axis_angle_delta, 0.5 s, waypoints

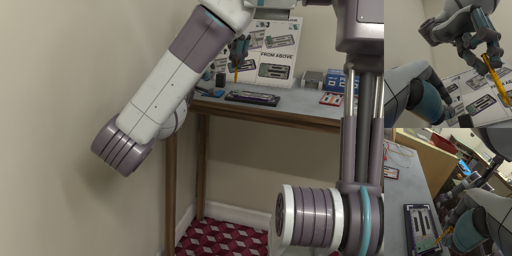R 604 261 948, -4 -2 -100, -79 -61 4, 0, tips 21 46 153, 25 69 155, 9 56 79. L 672 356 903, 88 -31 -36, -41 -10 -91, 0, tips 22 -45 154, 25 -71 155, 9 -55 93. Base. Camera -817 214 1254, 92 13 -37, 15 -99 3

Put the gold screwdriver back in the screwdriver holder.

right position: 1.2 -0.6 0.0; rotation: -0.01 -0.02 1.00 49.3; thumb: 0.3 1.8 -0.6; index: 0.3 -1.9 -0.7; middle: 0.0 0.0 0.0
left position: 0.0 0.0 0.0; rotation: 0.36 0.29 -0.88 0.1; gripper: 0.1; thumb: 0.0 0.0 0.0; index: 0.0 0.0 0.1; middle: 0.0 -0.1 0.0
base: 0.0 0.0 0.0
